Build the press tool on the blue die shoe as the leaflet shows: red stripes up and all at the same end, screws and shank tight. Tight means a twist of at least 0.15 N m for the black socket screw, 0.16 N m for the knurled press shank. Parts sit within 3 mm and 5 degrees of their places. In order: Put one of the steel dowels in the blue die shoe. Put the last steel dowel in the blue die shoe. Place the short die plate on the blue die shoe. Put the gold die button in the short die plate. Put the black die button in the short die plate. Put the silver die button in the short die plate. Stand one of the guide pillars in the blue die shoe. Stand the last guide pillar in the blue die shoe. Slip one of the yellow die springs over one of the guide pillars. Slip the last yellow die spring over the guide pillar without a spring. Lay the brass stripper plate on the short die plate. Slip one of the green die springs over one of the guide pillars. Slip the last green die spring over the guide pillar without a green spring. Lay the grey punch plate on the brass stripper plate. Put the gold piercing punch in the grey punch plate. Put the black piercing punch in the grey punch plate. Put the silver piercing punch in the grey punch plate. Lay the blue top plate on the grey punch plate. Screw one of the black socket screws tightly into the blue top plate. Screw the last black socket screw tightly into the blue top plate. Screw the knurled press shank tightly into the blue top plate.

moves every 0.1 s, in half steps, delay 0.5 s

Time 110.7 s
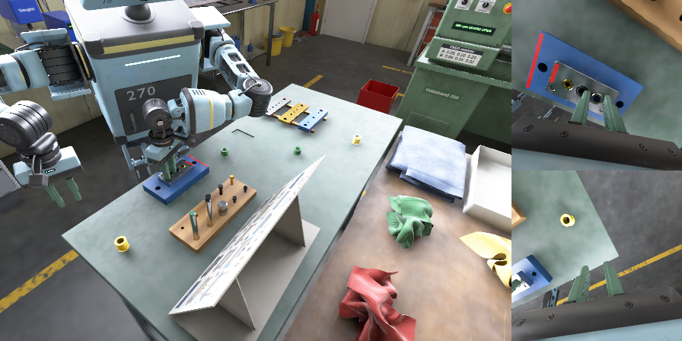C542 R393629361500600500422500437032e316571374 L436652412500600501466501406031e503600451

R606492511e603478485 L601494545500482500500
R606490511 L603496545500482500500
R606490511 L603498543502482500500
R604494511 L603500543502482500500
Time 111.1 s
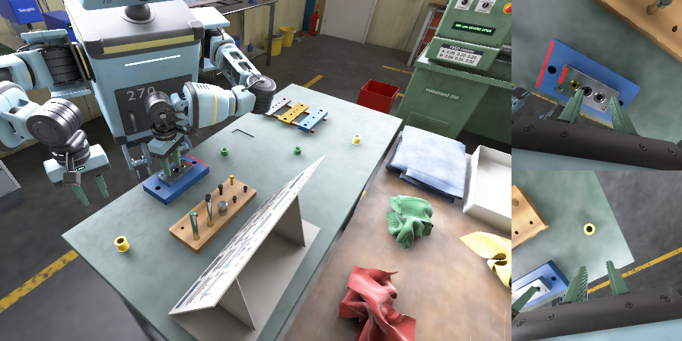C542 R410628362500600500422500437034e331568368 L440646414500600500468500405046e505598452

R604492511 L603498543500482500500
R602490511 L601500545500482498500
R602492511 L601500545502482498500e544484595
R602492509 L601498543502482500500e538482597
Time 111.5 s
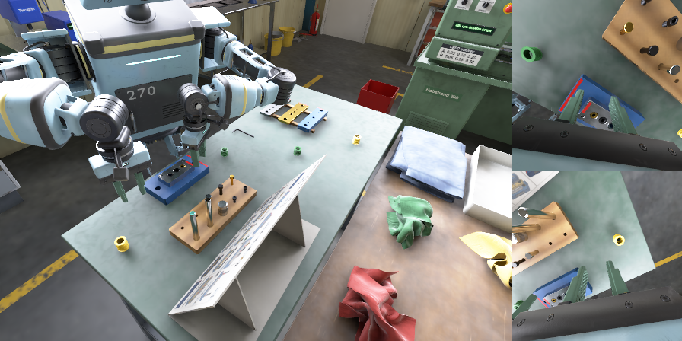C542 R433626364500600500422500437034e353564364 L462644423500600500481500402046e522597466

R590496508 L603498543500482500500e530484598
R572504507 L603500545500482500500e522486598
R542514503 L601500545500482500500
R518524499 L601500543500482498500
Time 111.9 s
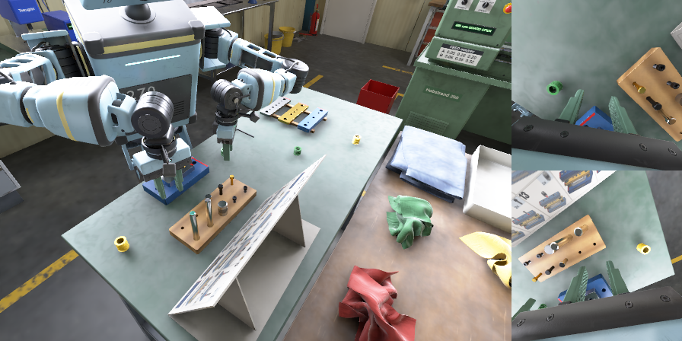C542 R456624367500600501422500437034e376563366 L484644433500600500494500400046e535596487

R504518498 L601498543500482498500
L603498543500482500500
R500500500 L603498543500482500500
L605498543500482498500
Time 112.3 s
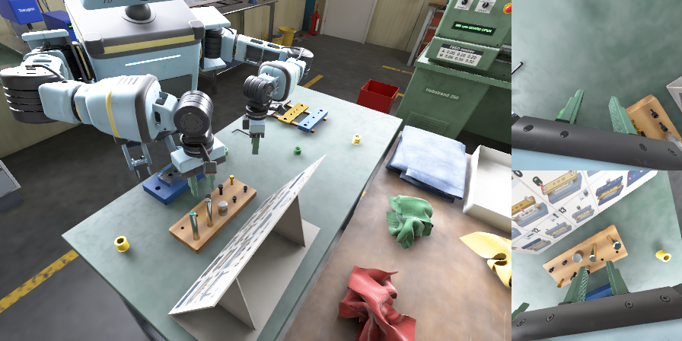C542 R474624369500600501422500437034e395565373 L507644442499600500508500400046e542593508

L605498543500482498500
L603498543500482500500
L601498543500482500500e496486528
L601500543500482500500
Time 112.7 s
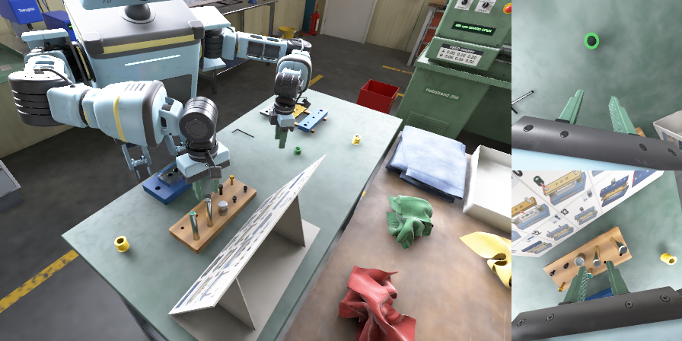C542 R475627369500600500422500437034e398567374 L529644452499600500522500402046e542590526

L603498543500482498500
L603498543500482498500
L603500545502482498500
L603500545502482498500
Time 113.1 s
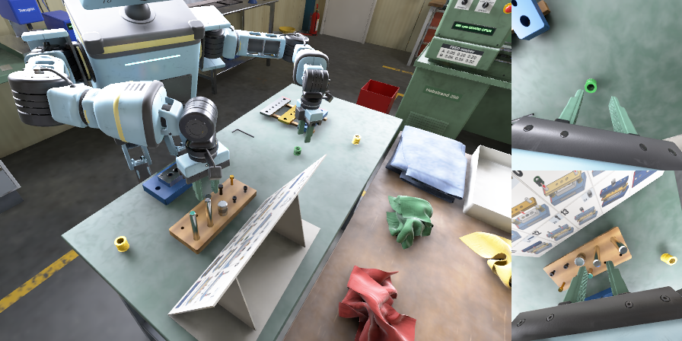C542 R475627368500600500422500437034e398567374 L552643461499600500535500406046e541588537

L603500543500484498500
L604500541500484500500
L598500539500484498500e509496454
L590500534500484498500
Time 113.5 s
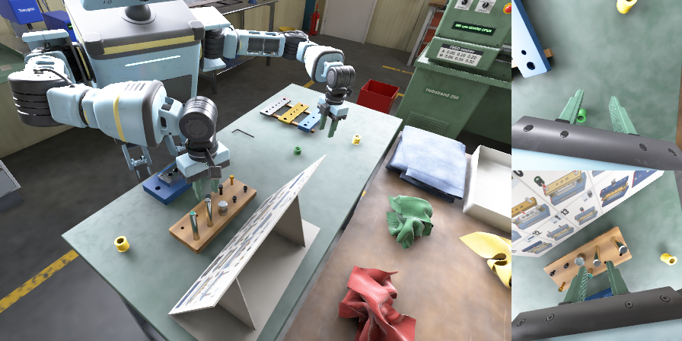C542 R475627369500600500422500437034e398567374 L575643471499600500547500412046e540587540

L564512526500488498500
L537530514500492498500
L518526507
L506510500
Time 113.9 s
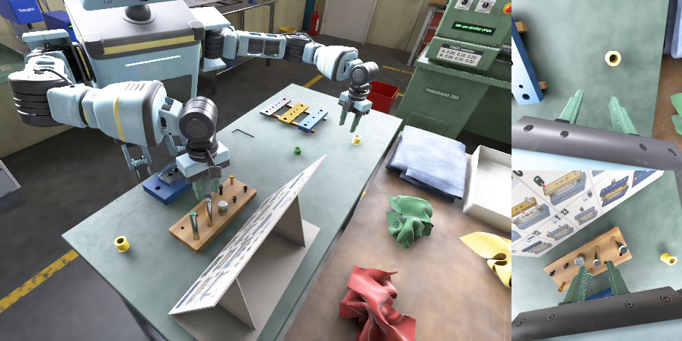C542 R475627369500600500422500437034e398567374 L597643481499600501558501419046e542588535

hold
hold
hold
hold
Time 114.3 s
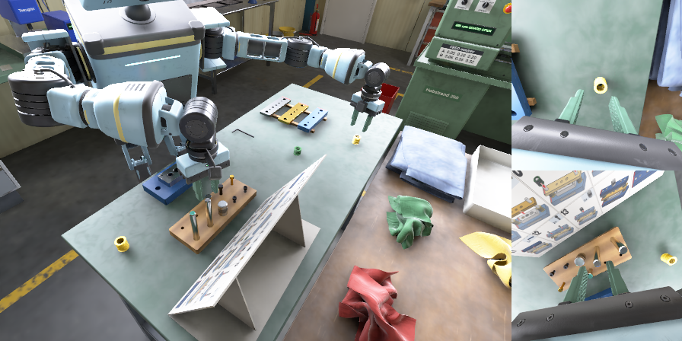C542 R475627368500600500422500437034e398567374 L609647486499600500565501424046e543588525

R500514500
R500528500
R500540500
R500544500
R500548500
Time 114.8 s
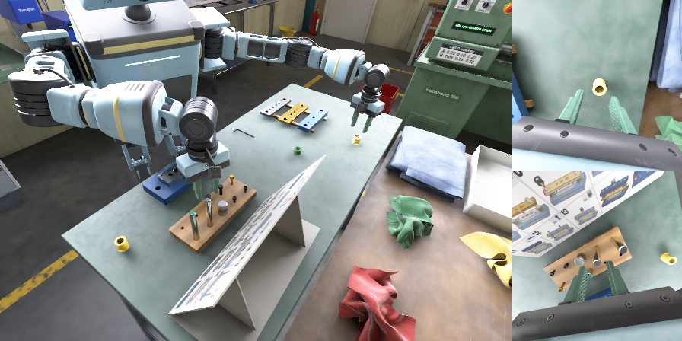C542 R475627369500600500422500437034e398567374 L609647486500600500565500424046e543589524

R500542498
R500534498e504508502
R500524500e502504502
R500510502
